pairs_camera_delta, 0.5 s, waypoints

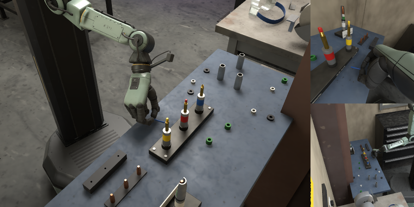R -9 57 1010, 35 79 49, -50 61 -62, 0, tips 22 45 128, 25 65 131, 9 53 82, -14 50 73. Base. Camera 767, 0 -71 -70

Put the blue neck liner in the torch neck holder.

position x=-2 y=-99 z=-99 grip=+1 thumb thumb_x=+0 thumb_y=+2 thumb_z=-2 index index_x=+1 index_y=-4 index_z=-2 middle middle_x=+0 middle_y=+0 middle_z=-2 ring ring_x=+0 ring_y=+0 ring_z=-2 | base forward=+0 left=+0 turn_left=+0.0
